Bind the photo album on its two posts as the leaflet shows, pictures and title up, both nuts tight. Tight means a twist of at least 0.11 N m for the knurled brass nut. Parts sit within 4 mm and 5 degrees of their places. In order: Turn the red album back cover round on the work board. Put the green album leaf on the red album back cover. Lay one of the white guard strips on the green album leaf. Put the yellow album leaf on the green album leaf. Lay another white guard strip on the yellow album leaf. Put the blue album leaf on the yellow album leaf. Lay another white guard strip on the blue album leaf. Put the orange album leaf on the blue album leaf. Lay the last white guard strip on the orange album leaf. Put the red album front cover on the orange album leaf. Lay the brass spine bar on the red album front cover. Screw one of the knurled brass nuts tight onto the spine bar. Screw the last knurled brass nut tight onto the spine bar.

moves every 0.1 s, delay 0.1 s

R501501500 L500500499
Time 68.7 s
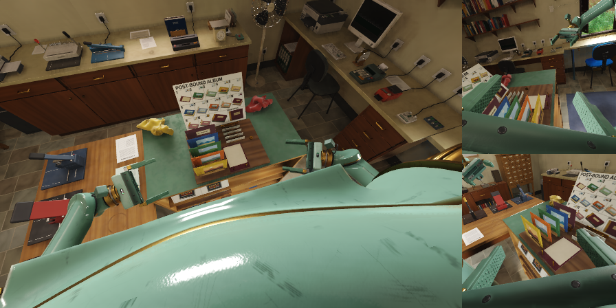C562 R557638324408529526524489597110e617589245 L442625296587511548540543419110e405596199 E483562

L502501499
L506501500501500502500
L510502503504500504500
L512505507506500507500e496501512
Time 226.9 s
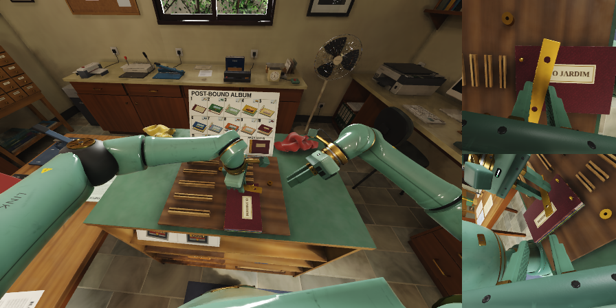C546 R547601319426564479525555580032e622576267 L511620326517598506479510403021e434556299 E493546

R505502499503495499500 L498510495493488507500
L499507496495492505500
L499504498497495503500
hold
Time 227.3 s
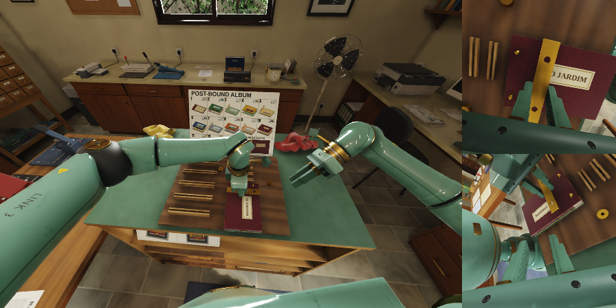C546 R549601319428566477522552582032e623575268 L511623325509600500492500400021e439556299 E493546

hold
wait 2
L500502503
L500503507500500499500
L500504513
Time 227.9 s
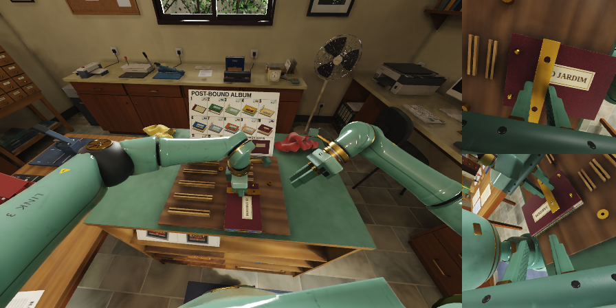C546 R549601319428566477522552582032e623575268 L511624326509600500493500400021e440557299 E493546

L500504518
L501505519500499499500
L501505516
L500505511
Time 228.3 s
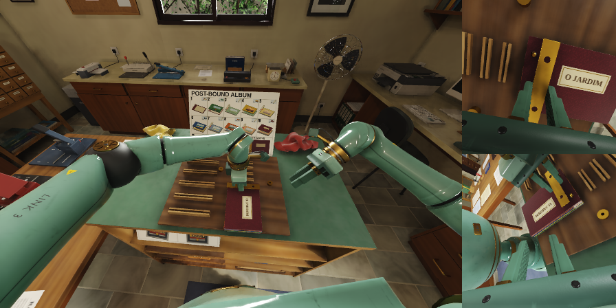C546 R549601319428566477522552582032e622575268 L511626333510600499494499400021e444557298 E493546

L500506507
L500507503
L500507501
L500505500
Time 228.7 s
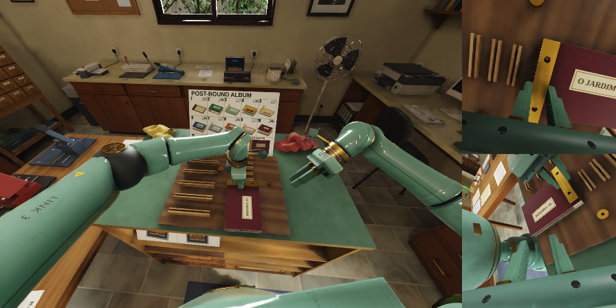C546 R549601319428566477522552582032e623575268 L511628336510599499494500400021e445559298 E493546

L500504499
hold
hold
R500501500500500500516 L500501500500500500514
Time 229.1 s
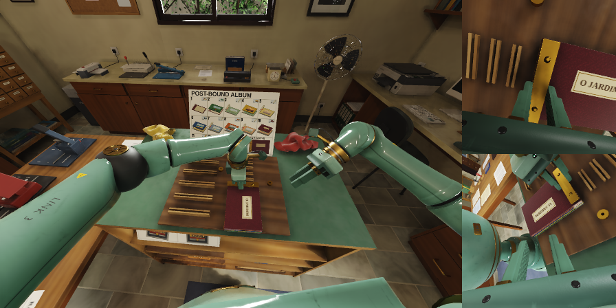C546 R549601319428566477522552582032e623575268 L511629336510599500494500400021e445559298 E493546

L500501500500500500505
hold
hold
L500500499
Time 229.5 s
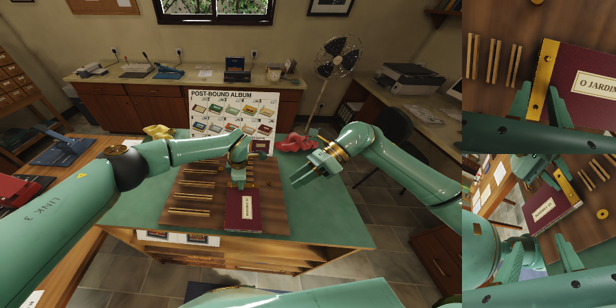C546 R549601319428566477522553582048e622575268 L511629336510600500494500400026e446559298 E493546

R500502501501498498500 L500496499
R500503503503495497500 L500491500
R500505507506492495500 L499484498501501498500
R501507510508489493500 L498480494502501496500
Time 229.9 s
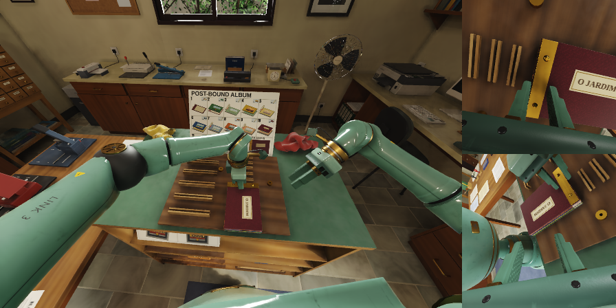C546 R549602320431568476519549585048e621574271 L511626336510599500493500400026e443557299 E493546

R501507511509487492500 L496485487504502493500
R501508511509486492500 L494493480505504489500
R501508511509486491500 L493498476506505487500
R502508512510487491500 L493500474507506486500
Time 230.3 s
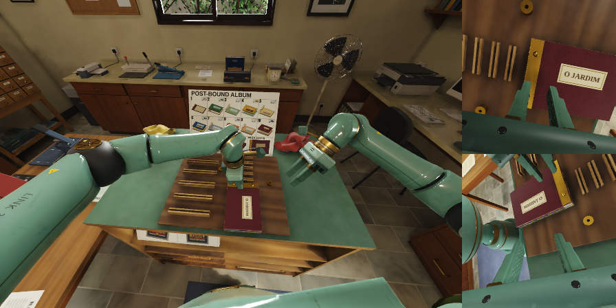C546 R549605325445579473506536593048e617571280 L509620329523597506489508401026e427558297 E493546

R502507512510487492500 L494500474507506485500
R502507512509487492500 L493500473507506485500
R502508513509487491500 L493501473507505485500e462521477
R501508513510487491500 L493500473507505485500e464521474
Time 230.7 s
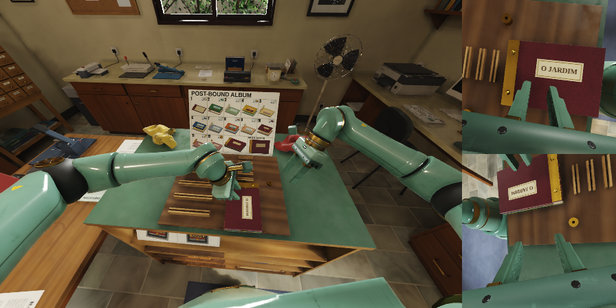C546 R550608330461589475491523597048e613568287 L506620318545589513484522404026e410567289 E493546

R502507513510487492500 L493499473507506485500e467519473
R502507513509486492500 L493499473507506485500
R502507513509486492500 L493500474506505486500
R502506514510487492500 L494500475506505487500
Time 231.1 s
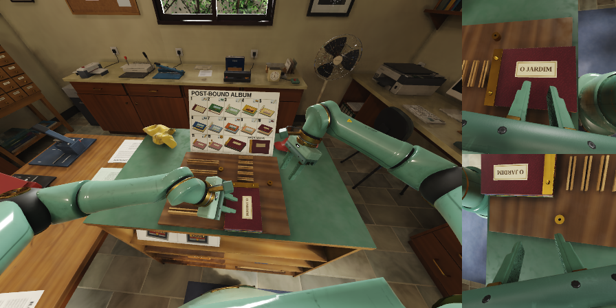C546 R551610336477596481473512595048e610565292 L503619306564575517482536408026e396575276 E493546

R501507513510487492500 L496500481505504490500
R501507513509487491500 L497500488503503493500
R502506514509487492500
R502506514509488493500 L499501498
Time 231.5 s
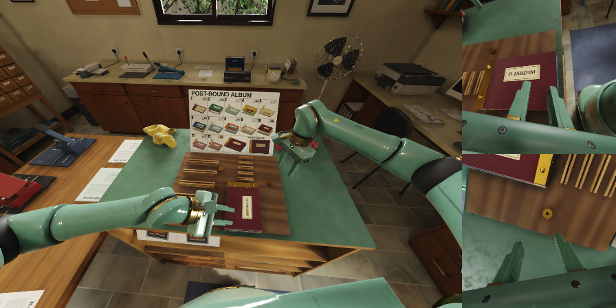C546 R552613342492599492455504589048e607562296 L502618299575564518483544412026e390577269 E493546

R501505510507491494500 L500501499
R500503506504494496500
R500501502502497498500
hold
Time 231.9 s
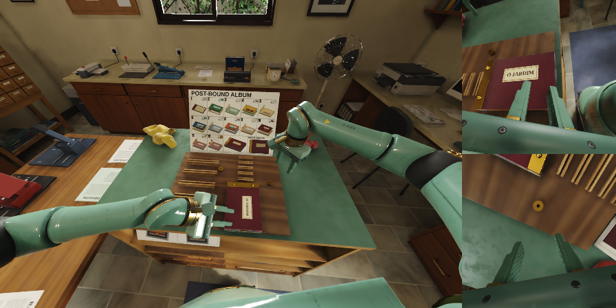C546 R552614346500600500445500583048e605561297 L501618299575564517483544412026e390577269 E493546

hold
hold
hold
Re502486503
Re503477505
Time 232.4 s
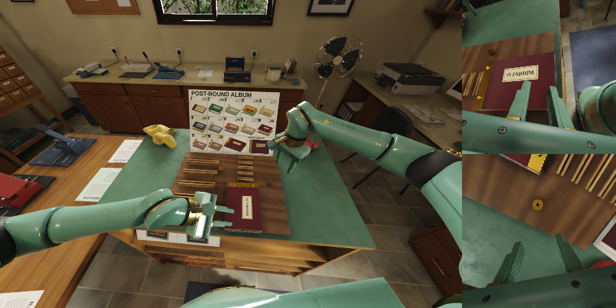C546 R552614346500600500444500583048e605559298 L501618299575564517483544412026e390577269 E493546

R500501500e504471505
Re502472505
Re500472505
Re499472505
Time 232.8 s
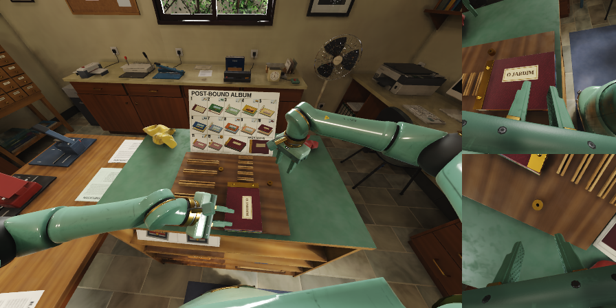C546 R552615346501600501444500583048e606548300 L501618299575564517483544412026e390577269 E493546

Re497472505
R500501499e496472504
Re493471505
Re491471505
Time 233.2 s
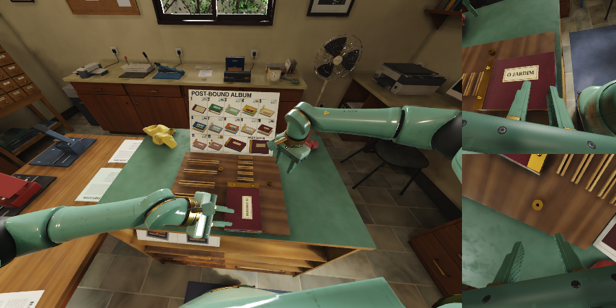C546 R552615346500600501444500583048e604537302 L501619299575564517483544412026e390578269 E493546

R501500499e493477503
Re496485501
hold
hold
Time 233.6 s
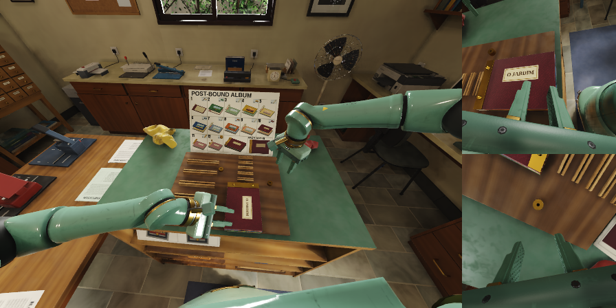C546 R552615346500600501444500583048e602530303 L501619299575564517483544412026e390577269 E493546

hold
hold
R502501499500501500500 L502501500 B500500502
R506501497 L504501500500501500500 B500500506
R511501495500502500500 L507501500500502500500 B500500511
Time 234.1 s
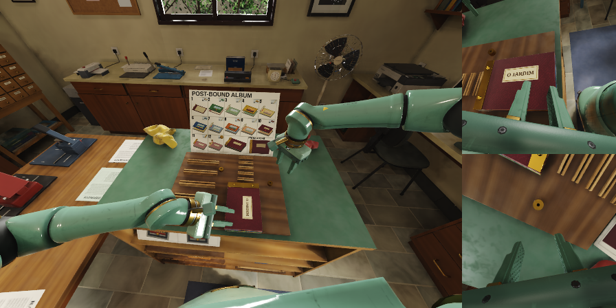C546 R553615346500600501445500584048e603531302 L502619299575564517482544412026e391578269 E493546

R514500494500503500500 L509501500500503500500 B500500515
R514500494500504500500 L509501499500504500500 B500500517
R513501494500503500500 L508501499500503500500 B500500516
R510501494500502500500 L507501499500502500500 B500500513
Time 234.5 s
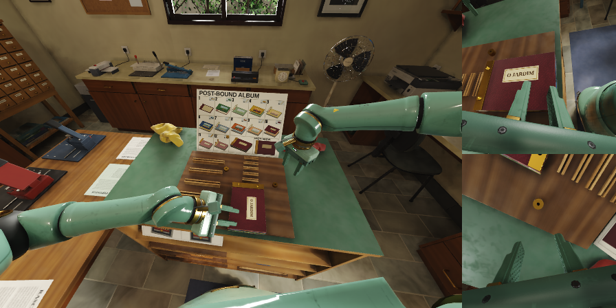C546 R559615343500600501449499586048e608530299 L506619299575564513478544413026e394578272 E493546

R506501497 L504501499500502500500 B500500508
R503501499
hold
R500501499
hold
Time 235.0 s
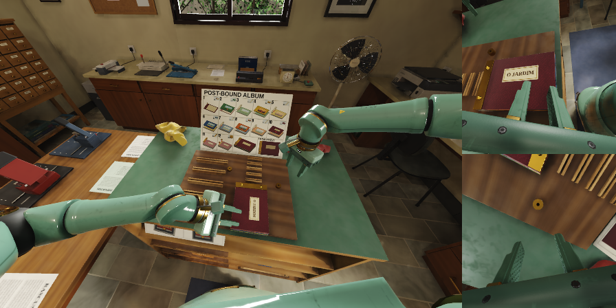C546 R561615342500600501450499587048e609530298 L507619299576564512477544413026e395577273 E493546

hold
R494501501500497500500 L500506500500500500474
R486502504500494500500 L500511500
R474503507500490500500 L500517500
R464504510500486500500 L499520500
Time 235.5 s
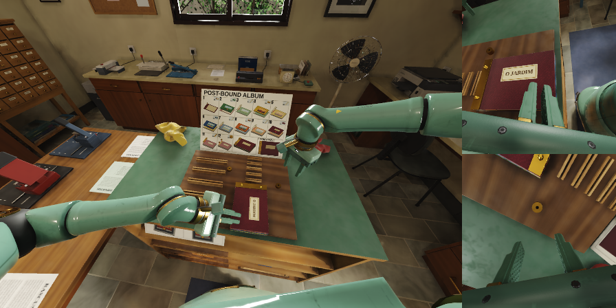C546 R557615344500600501445499583048e604531301 L507622299576564512476544413000e396579273 E493546

R458504512500483500500 L499517499
R457504512500482500500 L500512499
R457504512500482500500 L500508499
R457504512500482501500 L500506500
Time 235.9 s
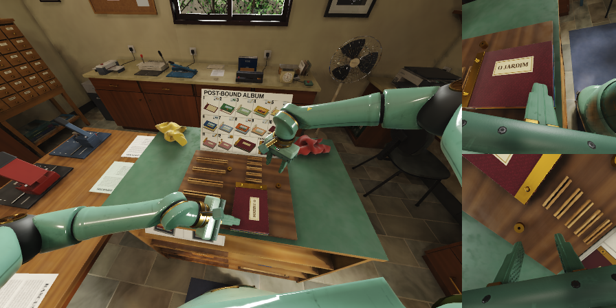C546 R539616349500600500425500566048e588532310 L507628299576564512477544413000e396581271 E493546

R458505512500482501500
R458505512501482501500
R458505513501483500500
R457504513500483500500
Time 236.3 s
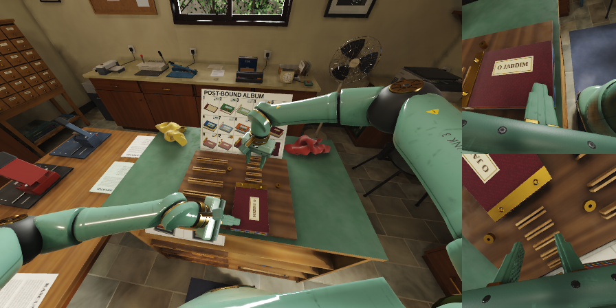C546 R520618354500600500410500544048e570536315 L507628299576564512477544413000e396582271 E493546

R458505512500482500500
R461507512501483501500
R470513510501488501500 L500505500500499501500
R481519506501492500500
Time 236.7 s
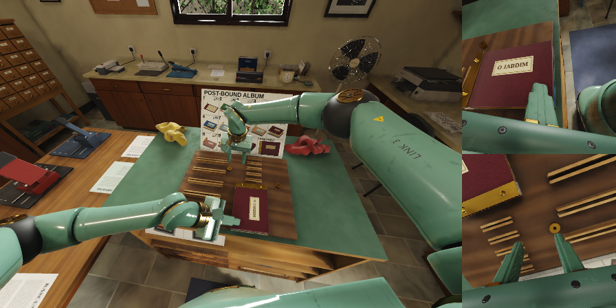C546 R503620360500600499402500520048e552542315 L507628299576564512477544413000e396582271 E493546

R492518503
R499514502
R501509502
hold
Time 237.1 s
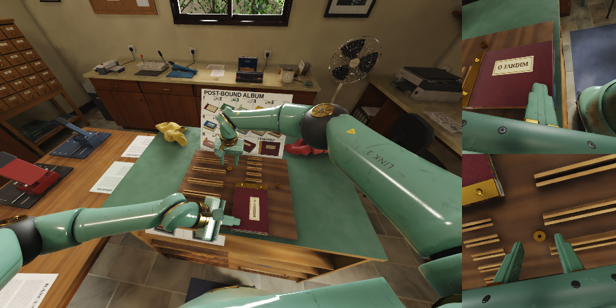C546 R499627361500600500401500515048e547547314 L507628299576564513477544413000e396582271 E493546

R500501500
hold
R501501500500500500486
hold
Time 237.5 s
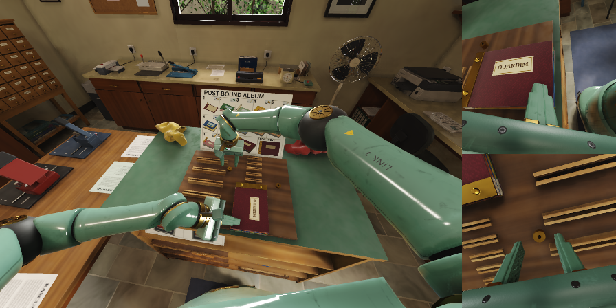C546 R499627361500600500401500515046e548547314 L507628299576564513477544413000e396582271 E493546

hold
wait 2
R500504501
R500507502
R500511502500500501500
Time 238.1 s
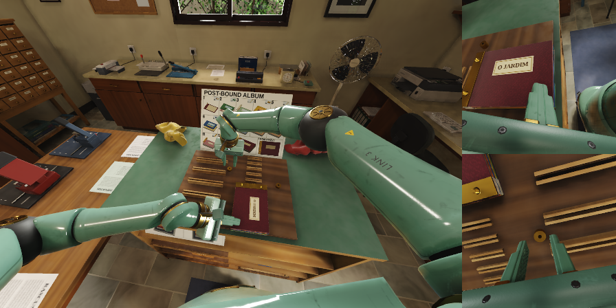C546 R499628361500600500401500515034e547548314 L507628299576564513477544413000e396582271 E493546

R500515502
R500517502
R500516501
R500511501500500500500
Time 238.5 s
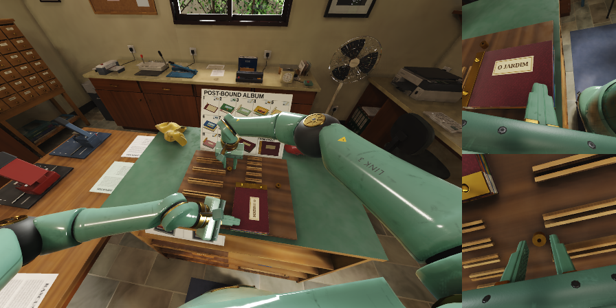C546 R500634362500600500401500515034e545553313 L507628299576564513477544413000e396582271 E493546

R500508500
hold
hold
hold
